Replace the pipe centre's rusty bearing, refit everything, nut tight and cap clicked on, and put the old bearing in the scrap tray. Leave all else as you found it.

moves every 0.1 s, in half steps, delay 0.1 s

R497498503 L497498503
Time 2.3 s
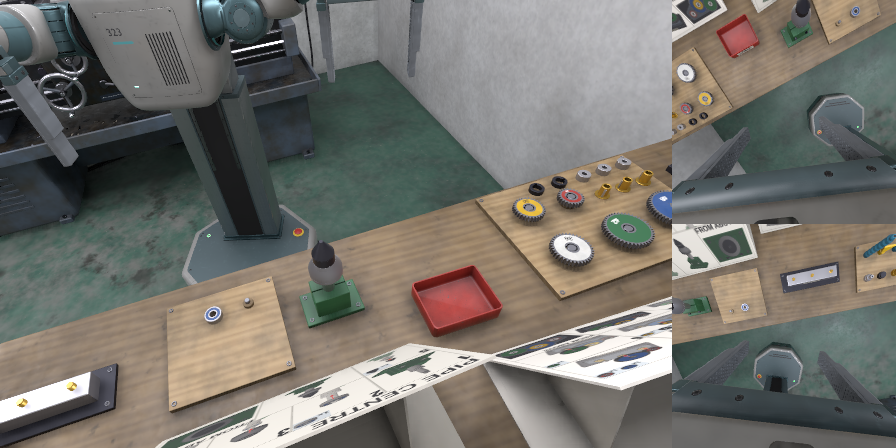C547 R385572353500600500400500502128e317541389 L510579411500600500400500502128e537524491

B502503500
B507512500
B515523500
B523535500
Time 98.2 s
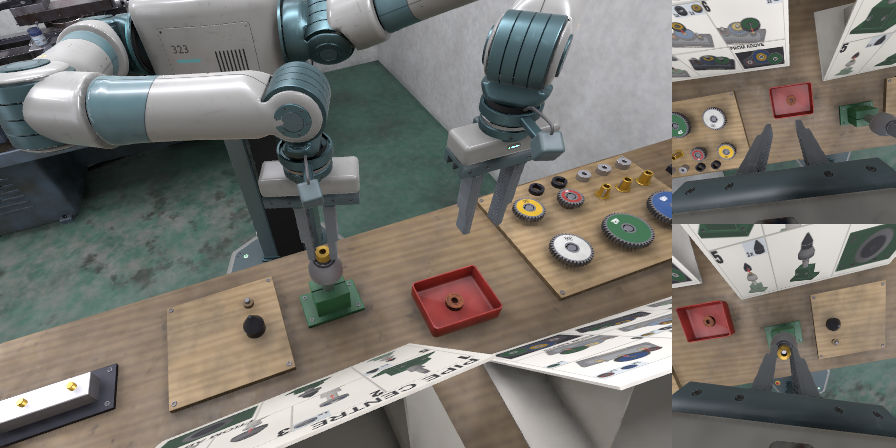C547 R486619344500600499401500512024e401553359 L547611349500600500404500471043e584535425

R497502503501660499500
R497502503500660497500e505476506
R497502503499660499500
R497502503500660500500
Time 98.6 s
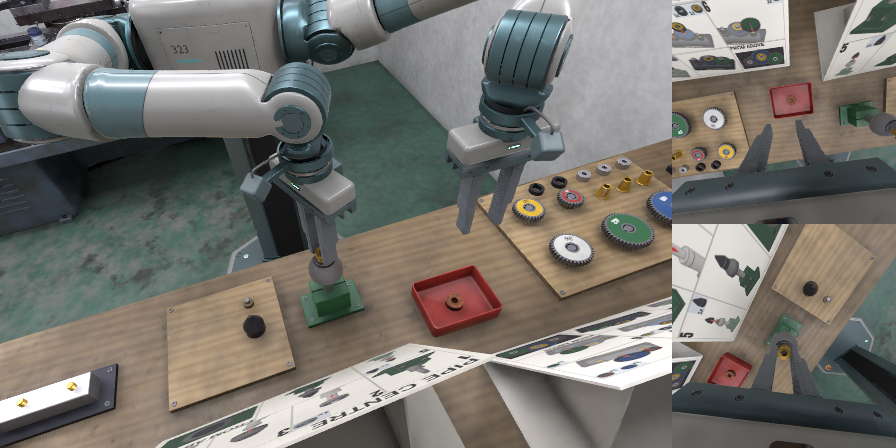C547 R486619344500600500442500582023e401550359 L547611349500600500404500471043e584535425

R497504503500660500500
R497502503500660500500
R497502503500660500500
R497504503500660500500
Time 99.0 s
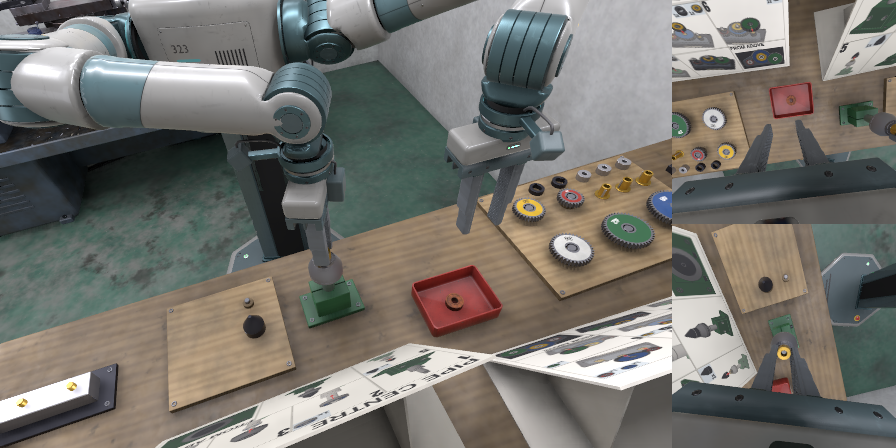C547 R486619344500600500522500598023e402546361 L547611349500600500404500471043e584535425

R496504504500660500500
R496504504500660500500
R497504506500660500500
R497502506500660500500
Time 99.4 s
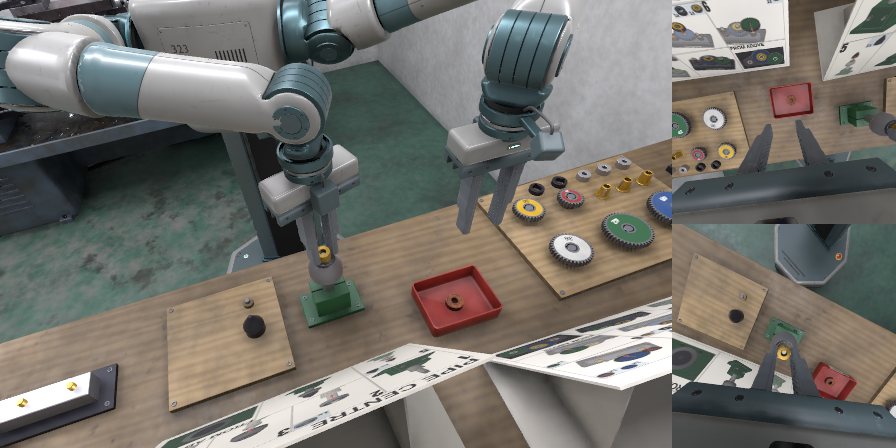C547 R486619344500600500582500558023e402541362 L547611349500600500404500471043e584535425

R497502506500660500500
R497502506500660500500e517462522
R497502506500660500500
R497502506500660500500
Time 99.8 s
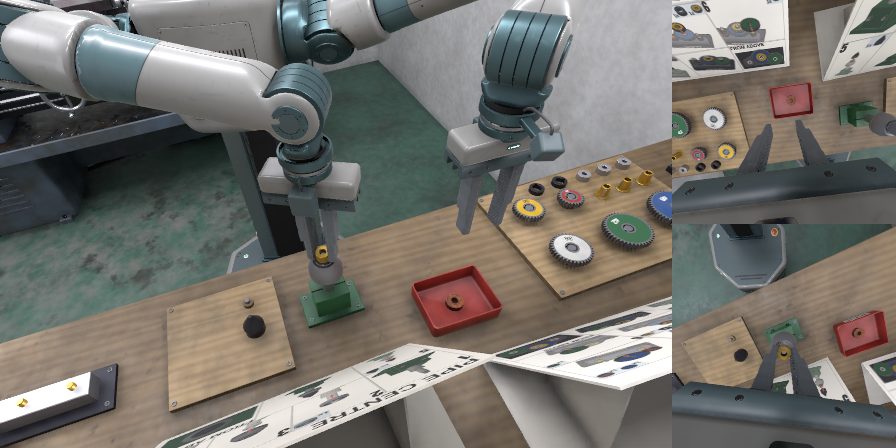C547 R486619344500600500595500468023e404536365 L547611349500600500404500471043e584535425

R497502506500652500500
R498502504500612500500
R498502504500568500500
hold
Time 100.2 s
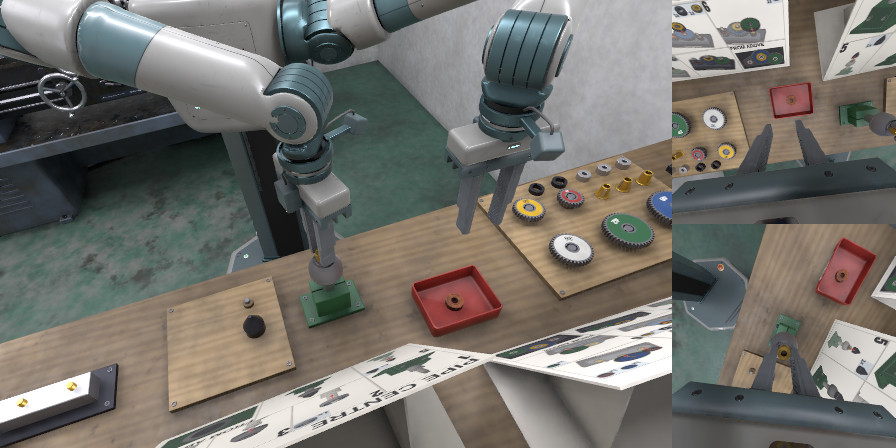C547 R485620344500600500549500413023e406530368 L547611349500600500404500471043e584535425

hold
hold
hold
R497498503
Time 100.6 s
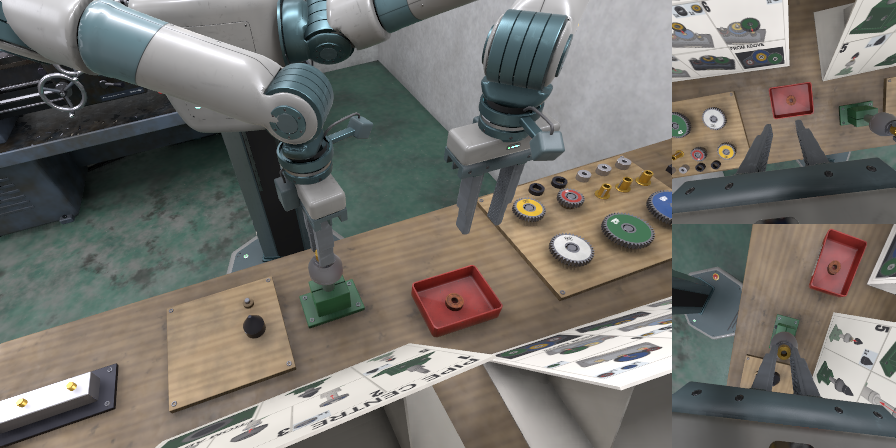C547 R485620344500600500542500409023e407529369 L547611349500600500404500471043e584535425

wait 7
R497498503500492500514
R497500503500458500510
R497500503500416500500
R499502501500382500500
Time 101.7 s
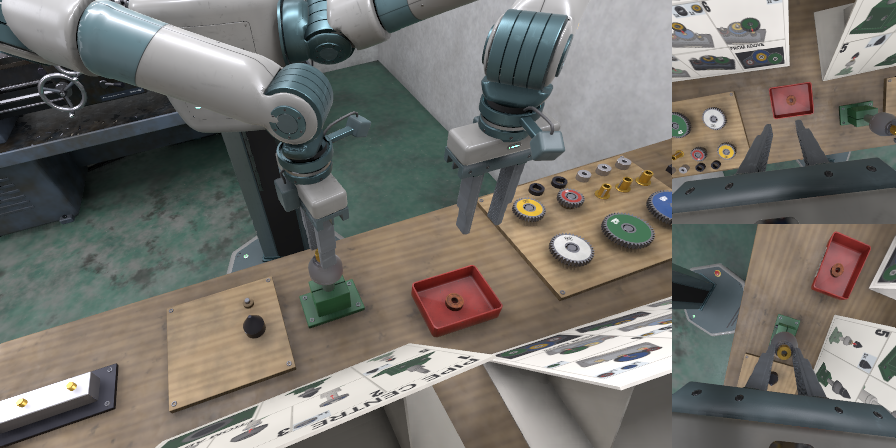C547 R485620344500600500546500411033e407529369 L547611349500600500404500471043e584535425

R499500501500364500500
R499500501500358500500
R500498503500356500500
R497498503500356500500
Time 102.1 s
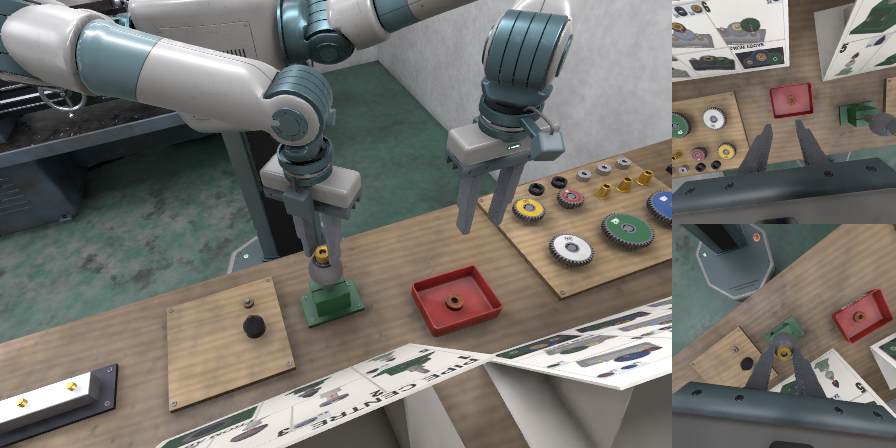C547 R485620344500600500594500466033e404534365 L547611349500600500404500471043e584535425

R497498503500356500500
R497498503500356500500
R497498503500356500500
R499498501499356499500
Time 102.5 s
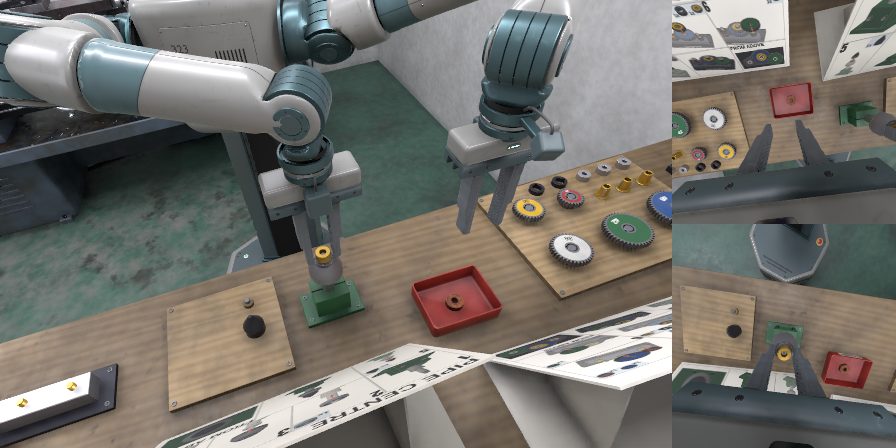C547 R485620344500600500591500540033e403540363 L547611349500600500404500471043e584535425

R499498501499356499500
R499498501500356500500
R497498503499356501500
R497498503499356501500
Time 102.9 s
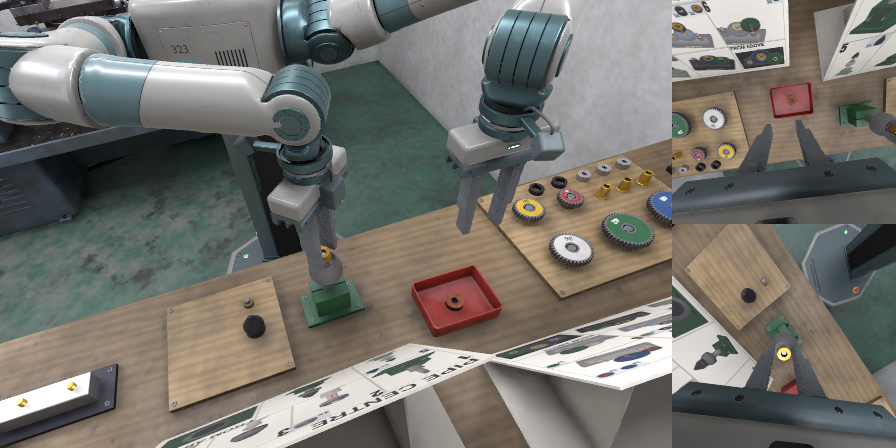C547 R485620344500600500538500592033e402545361 L547611349500600500404500471043e584535425

R498498504500356500500
R498498504500356500500
R497498503500356500500
R497498503500356500500e503518497
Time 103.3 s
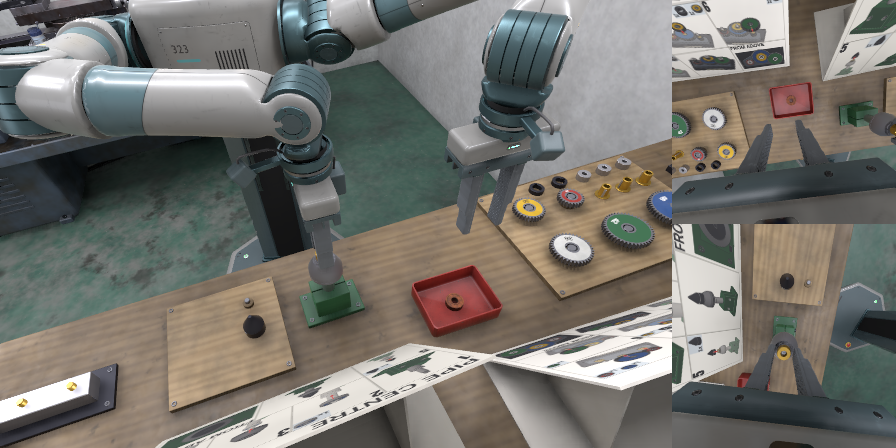C547 R486620344500600500464500593033e401549360 L547611349500600500404500471043e584535425

R497498503500362500500
R497498503499398501500
R497498503499446501481
R497498503500520500500
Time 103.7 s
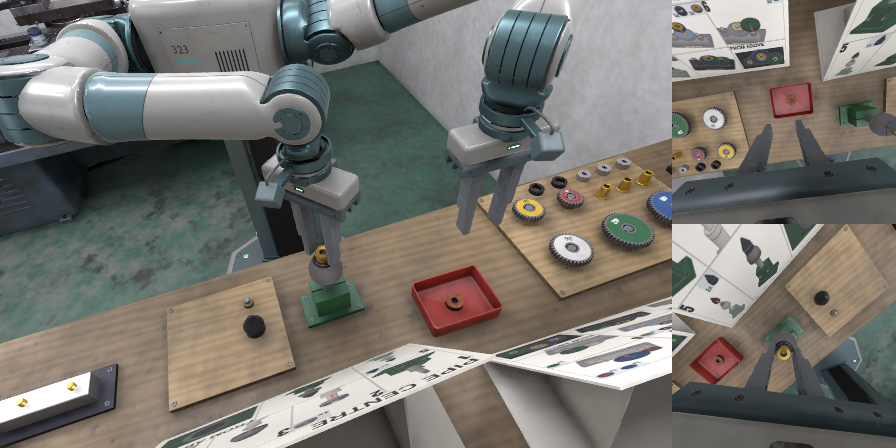C547 R485620344500600499414500551033e401551359 L547611349500600500404500471043e584535425

R497498503500582500500
R498498504500626500500
R498498504500648500500
R498498504500656500500
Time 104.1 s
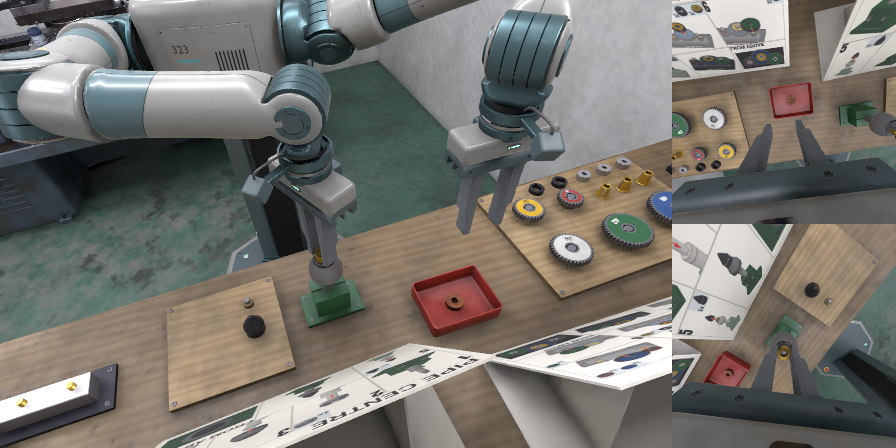C547 R486620344500600499439500579024e401550359 L547611349500600500404500471043e584535425

R498498504501658499500
R498498504500658497500
R498498504499658499500
R498498504500658500500
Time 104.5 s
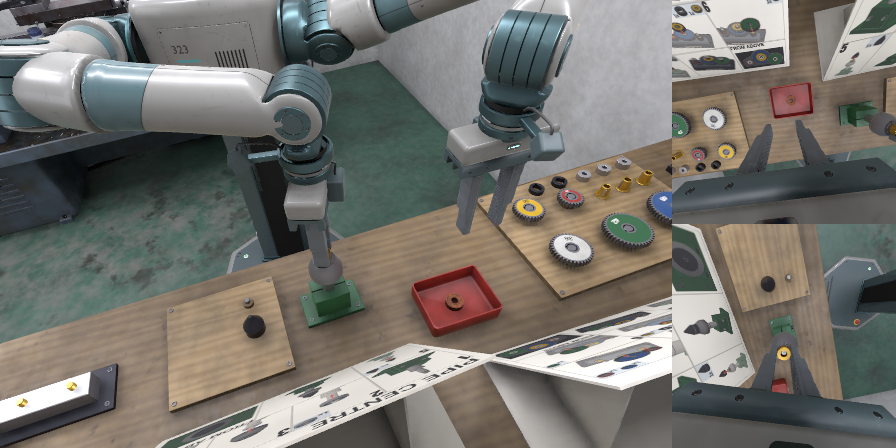C547 R486620344500600500517500598024e402547360 L547611349500600500404500471043e584535425

R498498504500658500500
R497498503500658500500e511468515
R497500503499658499500
R497500503499658499500
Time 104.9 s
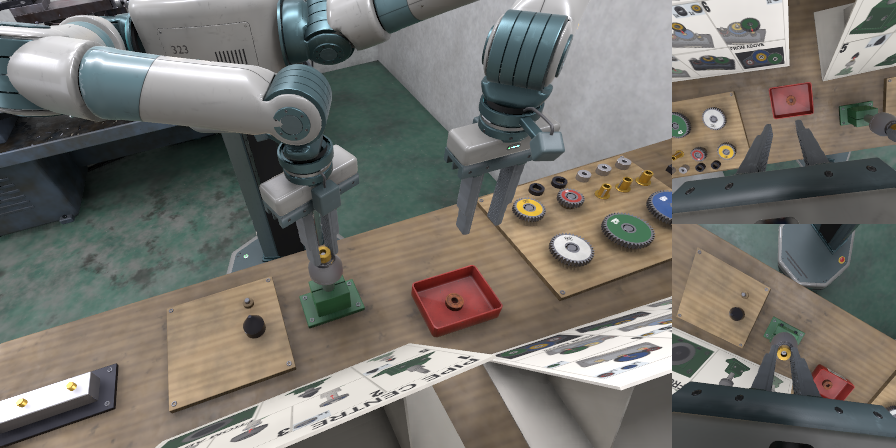C547 R486620344500600500585500553024e402543362 L547611349500600500404500471043e584535425

R497498503500658500500
R497500503500658500500
R497500503501660499500
R497500503499660499500
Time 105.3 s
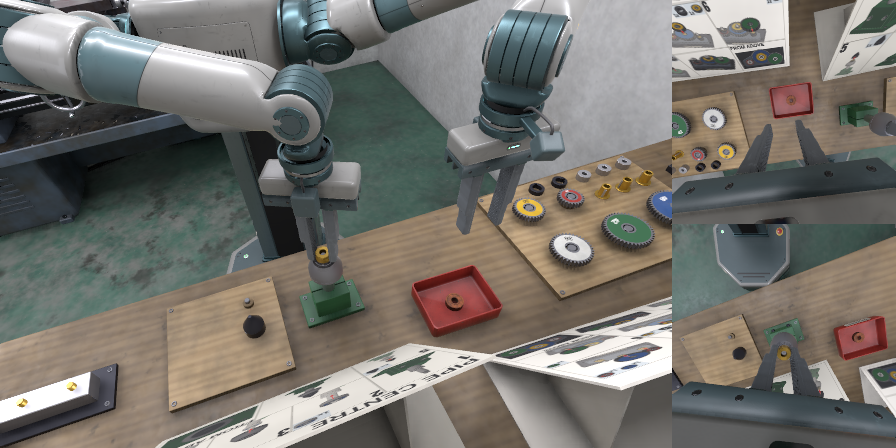C547 R486620344500600500599500483024e404537364 L547611349500600500404500471043e584535425

R497500503499660499500
R497500503500658500500
R497500503500650500500
R497500503500612500500
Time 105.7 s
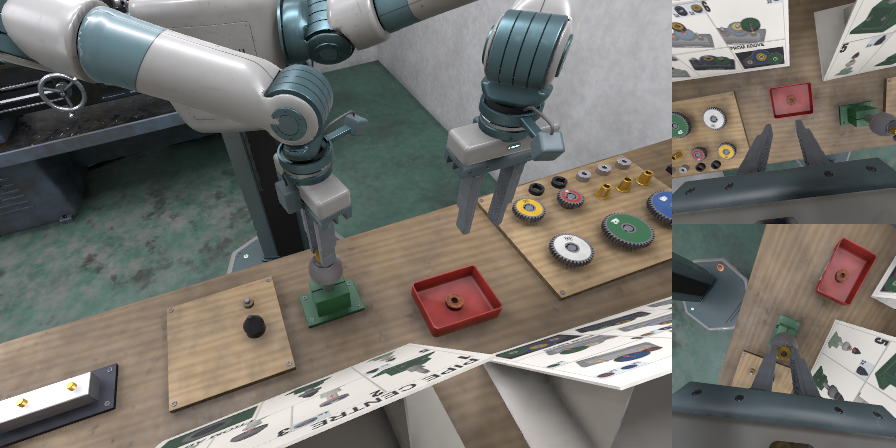C547 R486620344500600500544500410024e406531368 L547611349500600500404500471043e584535425

hold
hold
R497498503500510500500
hold
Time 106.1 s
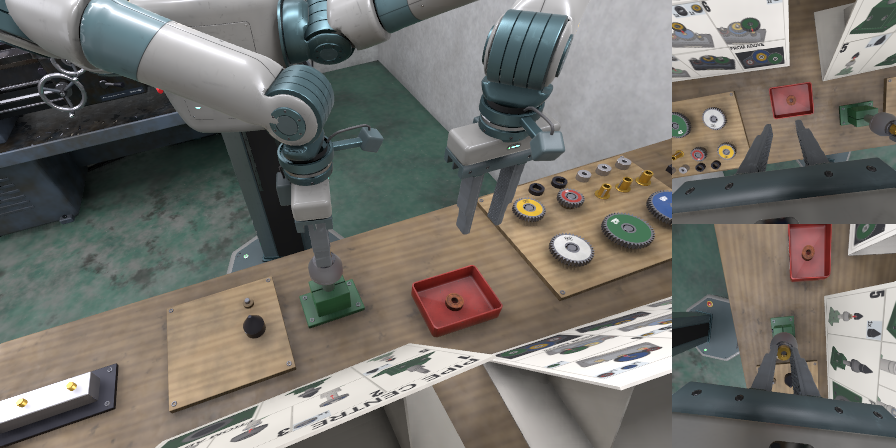C547 R486620344500600500507500400024e408527370 L547611349500600500404500471043e584535425

hold
hold
R497498503500454500515
R497498503500408500509
R497498503500368500500
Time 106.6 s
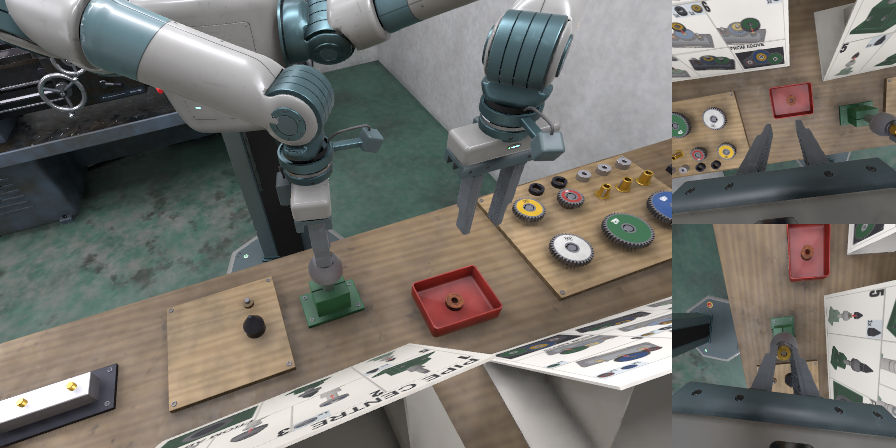C547 R486620344500600500510500400029e408527370 L547611349500600500404500471043e584535425

R496498501500350500500
R497498500500344500500
R499498501500344500500
R497498503500344500500
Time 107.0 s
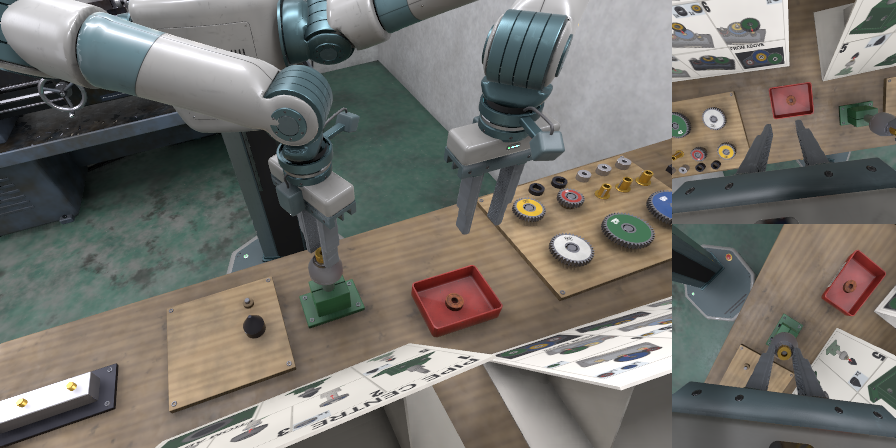C547 R485620344500600500574500432033e405533366 L547611349500600500404500471043e584535425

R497496503499344501500
R497496503499342499500
R499498501499342499500
R499498501500342500500e498534489
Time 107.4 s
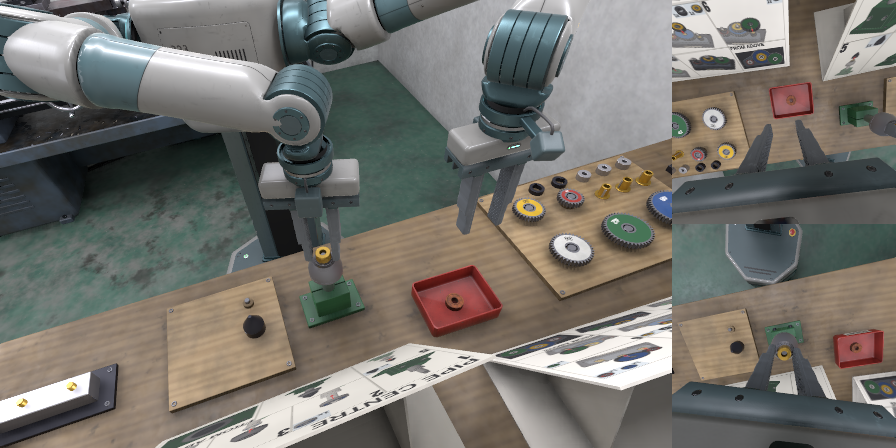C547 R485620344500600500600500498033e403539363 L547611349500600500404500471043e584535425

R497498503500342500500
R497498503499342501500
R498498504500342500500
R498498504500342500500
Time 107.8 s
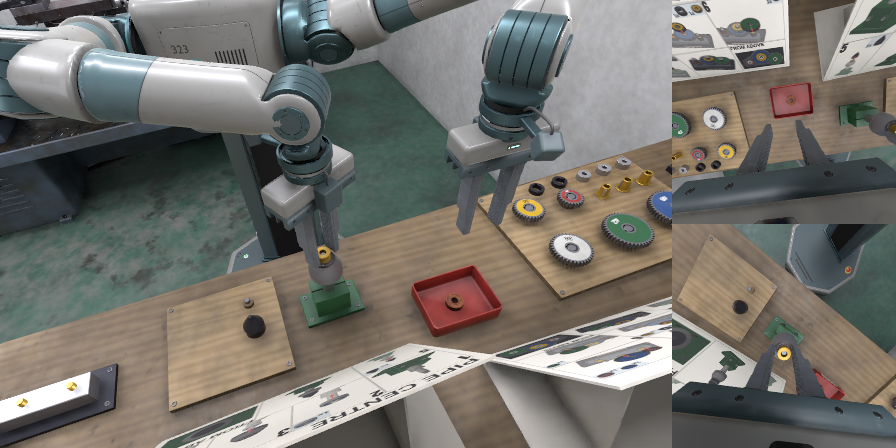C547 R485620344500600500561500579033e402544361 L547611349500600500404500471043e584535425

R499498501500342500500
R499498501500342500500
R499500501499344501500
R497498503499344501500
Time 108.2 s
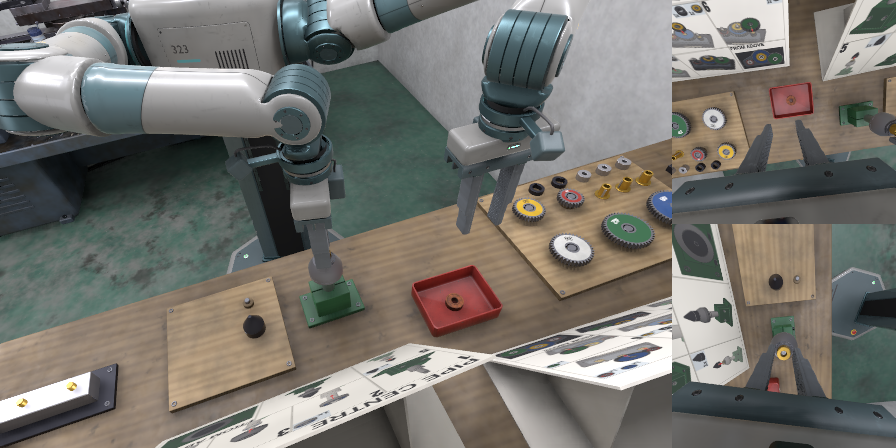C547 R486620344500600500482500598033e401549360 L547611349500600500404500471043e584535425

R497500503499350501500
R497498503500388500500
R497498503500440500481
R499498501500518500500
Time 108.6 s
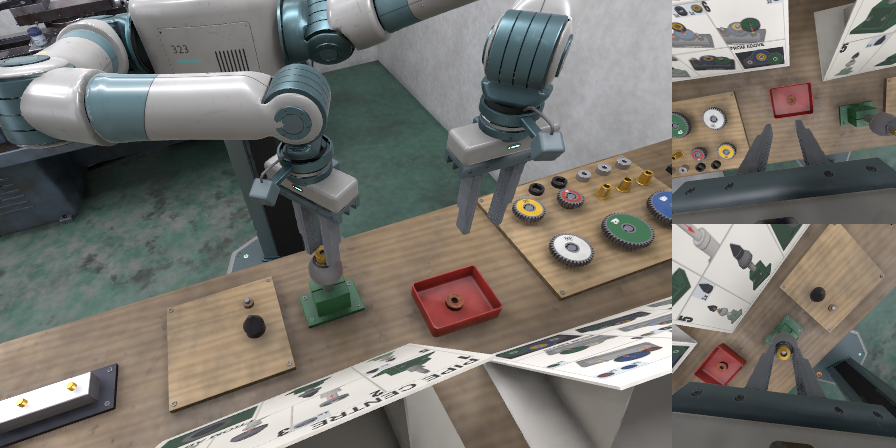C547 R486620344500600499418500557033e401552359 L547611349500600500404500471043e584535425

R499496501500582500500
R497498503500628500500e507480507
R497496503500648500500
R497496503500654500500
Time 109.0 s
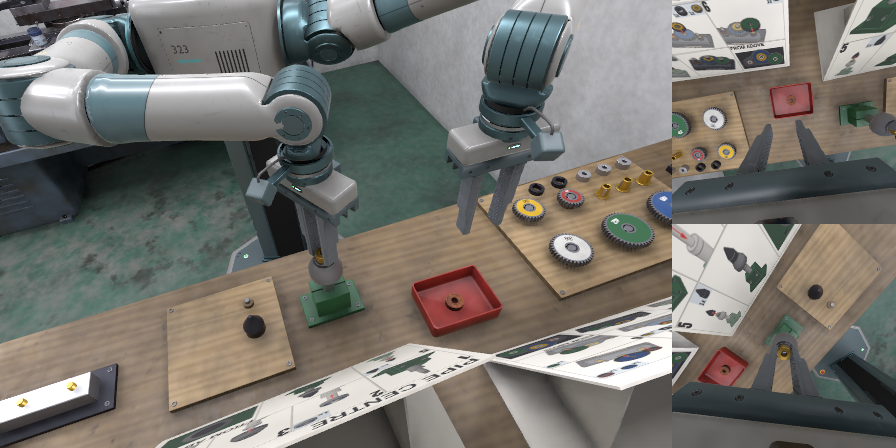C547 R486620344500600500433500574023e401551359 L547611349500600500404500471043e584535425

R497496503500656500500
R497496503499658499500
R497496503499658499500
R497496503499660499500
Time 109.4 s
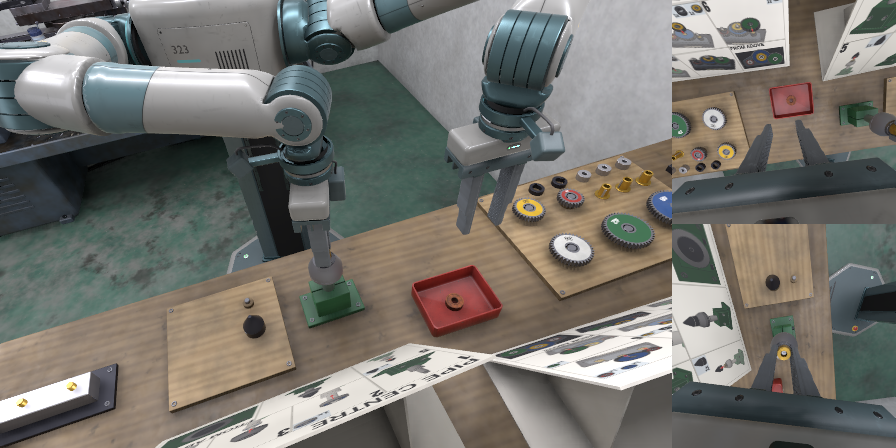C547 R486620344500600500498500600023e402547360 L547611349500600500404500471043e584535425

R497496503499658499500
R497496503499658499500
R497496503499658499500e511466515
R497496503500658500500
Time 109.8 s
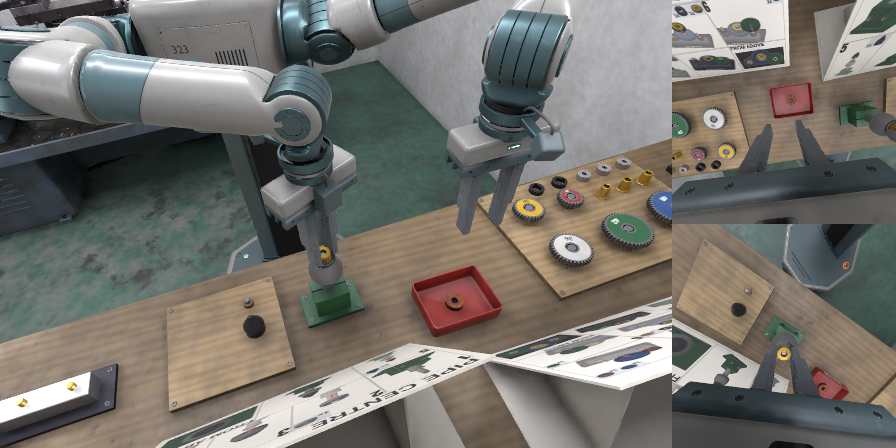C547 R486620344500600500573500568023e402543362 L547611349500600500404500471043e584535425

R497496503500660500500
R497496503500660500500
R497496503499660499500
R497496503499658499500
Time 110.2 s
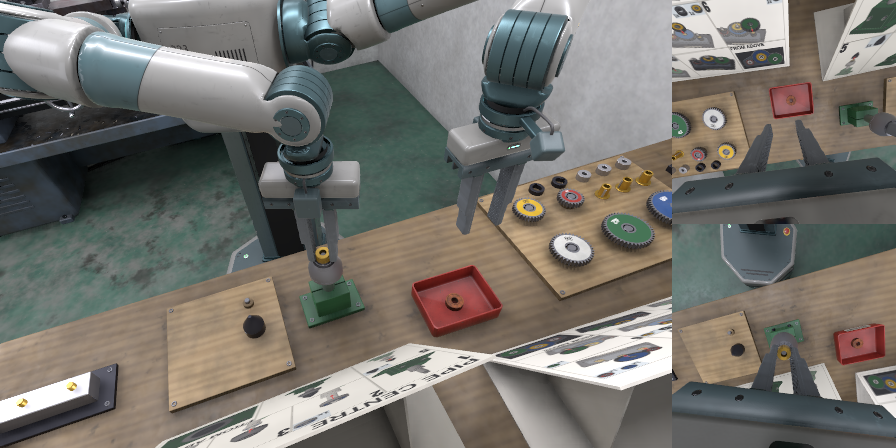C547 R486620344500600500598500481023e404537364 L547611349500600500404500471043e584535425

R497496503499658499500
R496496504499658499500
R497496503499650499500
R497496503500612500500
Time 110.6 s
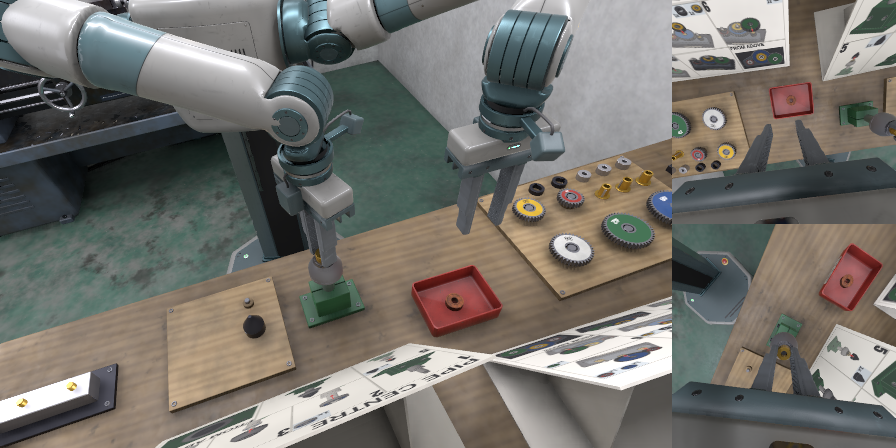C547 R486620344500600500560500420023e406531367 L547611349500600500404500471043e584535425

R497496503500566500500
hold
hold
hold
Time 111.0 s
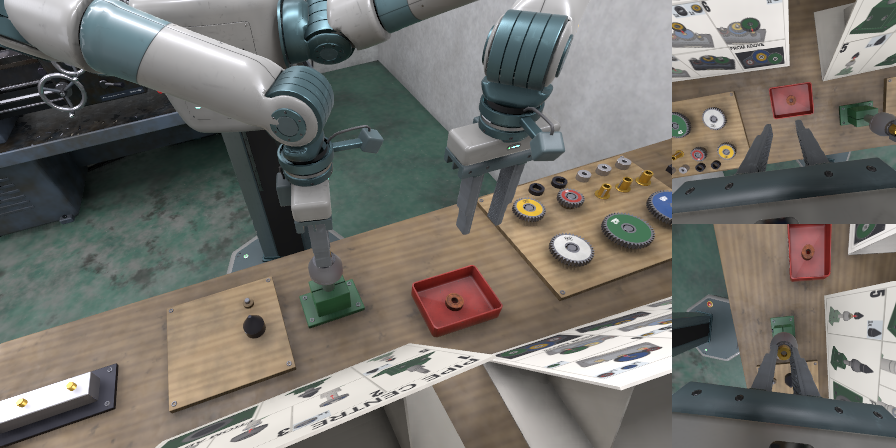C547 R486620344500600500507500400023e407528370 L547611349500600500404500471043e584535425

hold
R496496504500458500514
R496496504500416500510
R496496504500380500500
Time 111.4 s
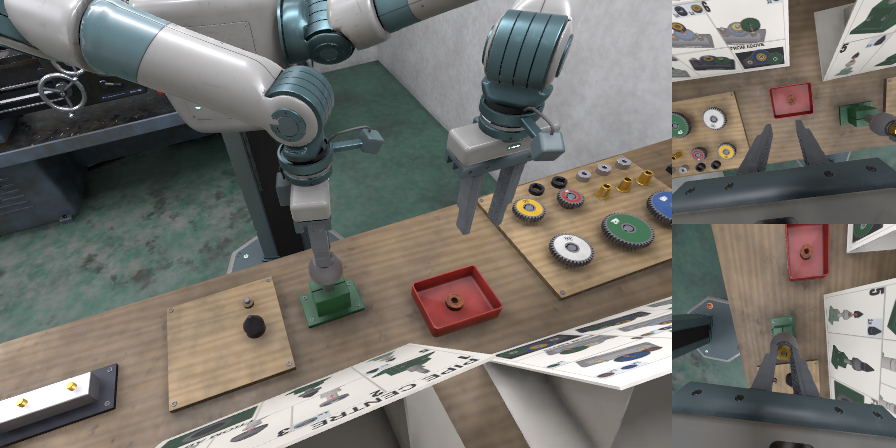C547 R486620344500600500506500400023e407528370 L547611349500600500404500471043e584535425

R496498501500364500500
R497498500500360500500
R500498500500358500500
R500498503500356500500
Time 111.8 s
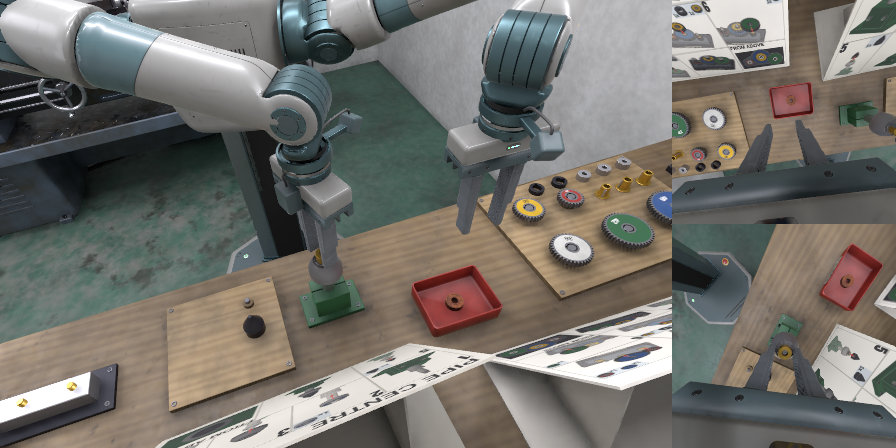C547 R485620344500600500568500426033e405533366 L547611349500600500404500471043e584535425

R499498501499356499500
R497498503499356499500
R497498503499356499500
R497498503499356501500e502530490
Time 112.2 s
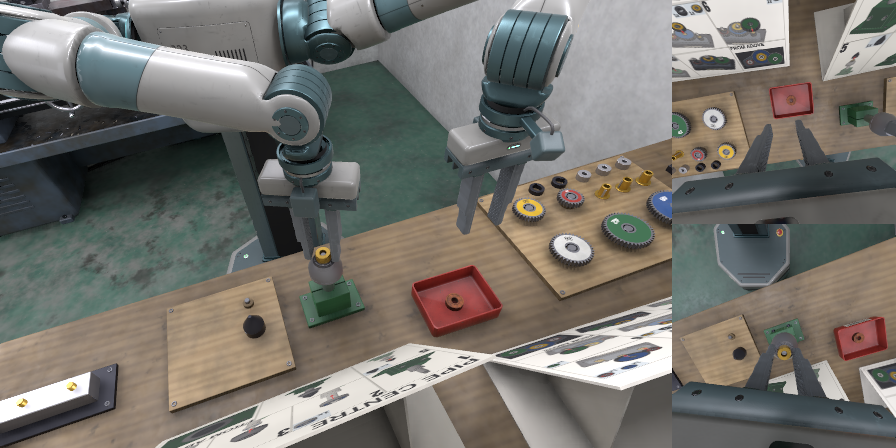C547 R485620344500600500600500493033e403539363 L547611349500600500404500471043e584535425

R500498503499356501500
R499498501499356501500
R500498503500356500500
R499498501500356500500
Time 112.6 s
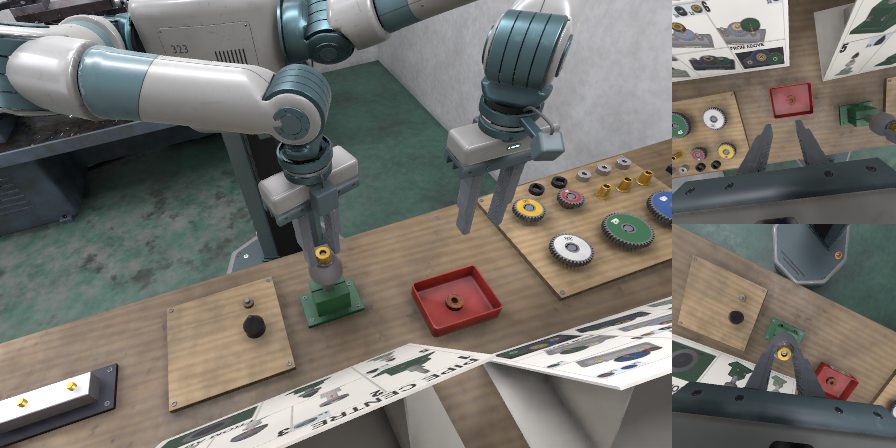C547 R485620344500600500577500564033e402543362 L547611349500600500404500471043e584535425

R497498503500356500500
R497498503500356500500
R497498503500356500500
R497498503500356500500
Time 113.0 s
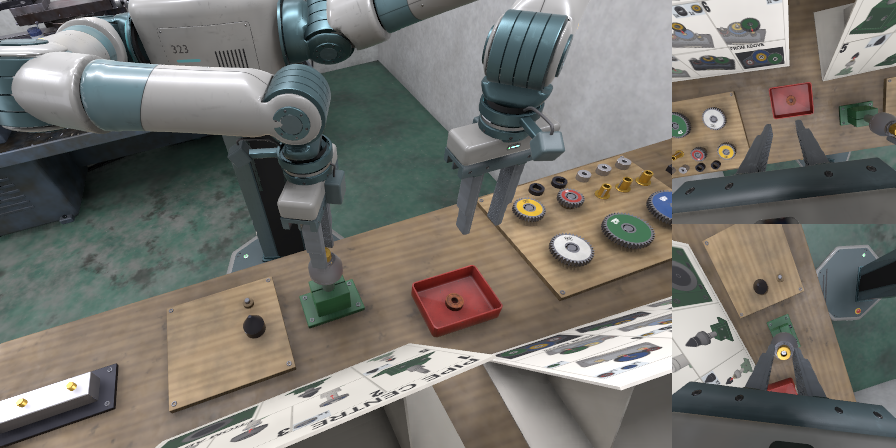C547 R485620344500600500512500599033e401547360 L547611349500600500404500471043e584535425

R497498503500358500500
R497498503499358501500
R499498501499364501500
R499498501499398501500
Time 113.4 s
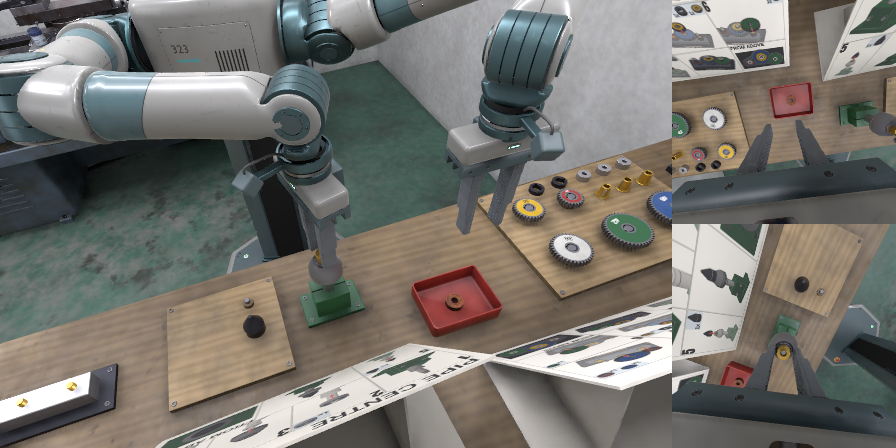C547 R485620344500600500440500580033e401551359 L547611349500600500404500471043e584535425

R499498501500446500481
R499498501500520500500
R497498503500582500500
R497498503500626500500e504480507
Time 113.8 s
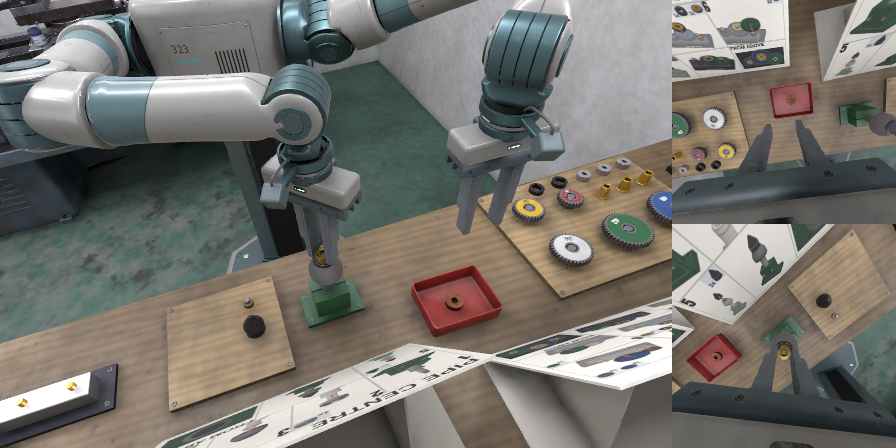C547 R486620344500600500414500551024e401553359 L547611349500600500404500471043e584535425

R497496503500648500500
R497496503500656500500
R497496503500658500500
R497498503499658499500
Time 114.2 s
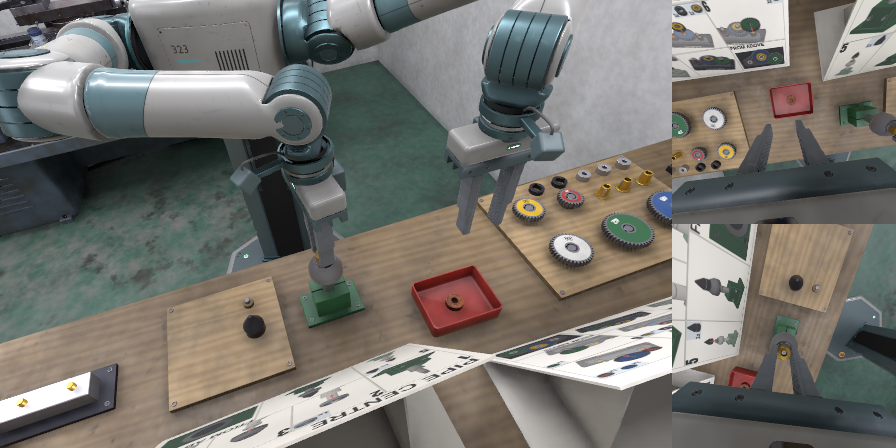C547 R486620344500600500468500595024e402549360 L547611349500600500404500471043e584535425

R497498503499658499500
R497498503499658499500
R497498503499658499500
R497498503500658500500
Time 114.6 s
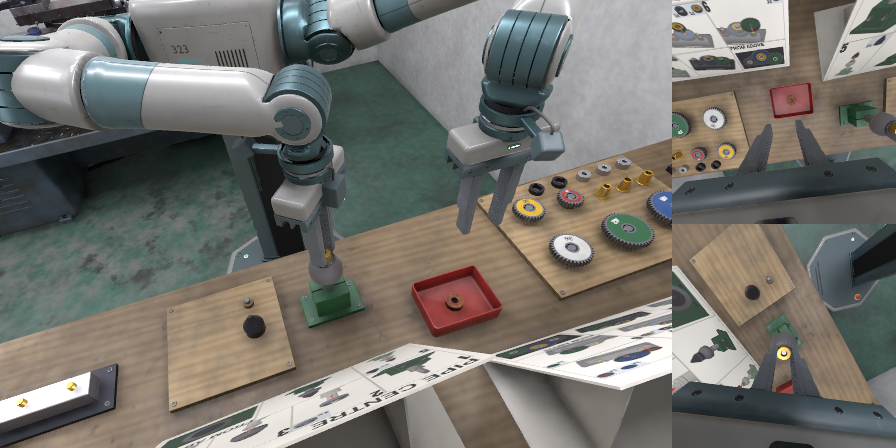C547 R486620344500600500548500588024e402545361 L547611349500600500404500471043e584535425

R497498503500658500500e513468515
R497498503500658500500
R497498503499660499500
R497498503499660499500
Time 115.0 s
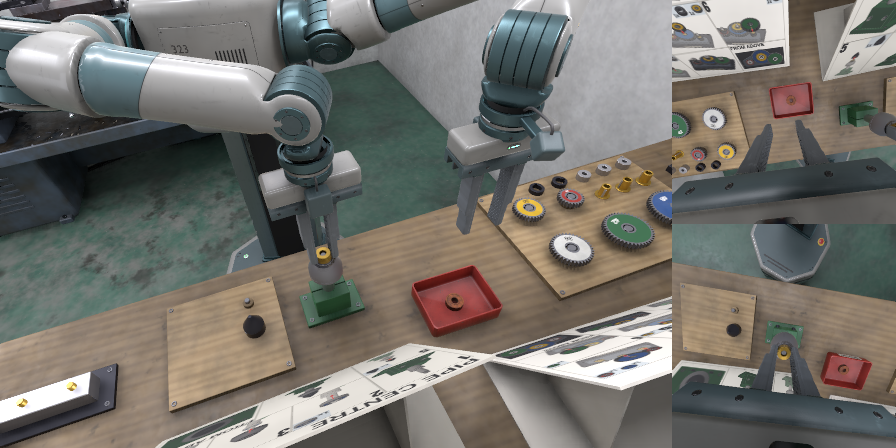C547 R486620344500600500597500523024e403540363 L547611349500600500404500471043e584535425

R497498503499658499500
R497498503499658499500
R497498503499658499500
R497498503500658500500
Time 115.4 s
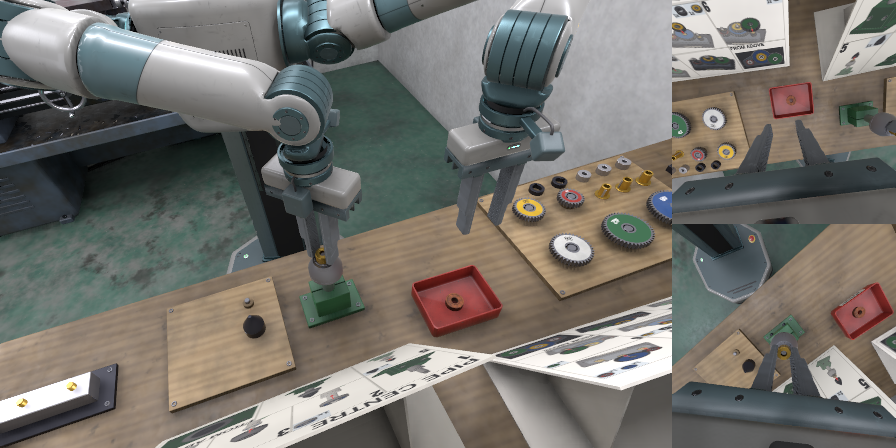C547 R486620344500600500588500452024e404535365 L547611349500600500404500471043e584534425

R497498503500652500500
R497498503500612500500
R497498503500568500500
hold
